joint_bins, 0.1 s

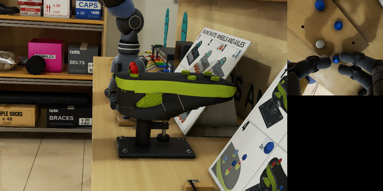R joints 144 11 -124 121 -46 35 -115, 576 49 28, 1 -1 -100, 68 -74 2, 14, tips 0 -19 159, 15 18 160, -15 17 160. Torso joints 326. Base. Camera 473 -968 359, 14 96 -26, 99 -13 7

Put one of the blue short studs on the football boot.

128 128 128 128 128 127 128 24 128 128 128 128 128 128 128 128 128 128 128 128 128
